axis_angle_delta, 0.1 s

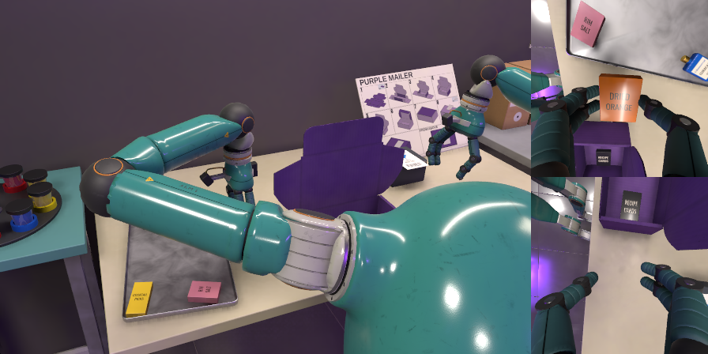R 460 -223 194, -4 25 -97, 94 34 5, 60, tips 0 -39 145, 12 37 146, -12 38 147. L 427 295 134, 1 1 -100, 98 19 1, 49, tips 0 33 145, 12 -33 146, -12 -33 147. Base. Camera -439 398 713, 86 -16 -48, -19 -98 -1

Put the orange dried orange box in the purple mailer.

right position: 0.0 0.0 0.1; rotation: 0.51 -0.86 -0.08 0.1; gripper: 6.0; thumb: 0.0 0.0 0.0; index: 0.0 0.0 0.0; middle: 0.0 0.0 0.0
left position: -2.7 -6.4 0.2; rotation: -0.36 0.32 -0.88 0.5; gripper: 3.4; thumb: 0.0 -1.4 -0.3; index: 0.0 1.0 -0.2; middle: 0.0 1.1 -0.2
base: 0.0 0.0 0.0
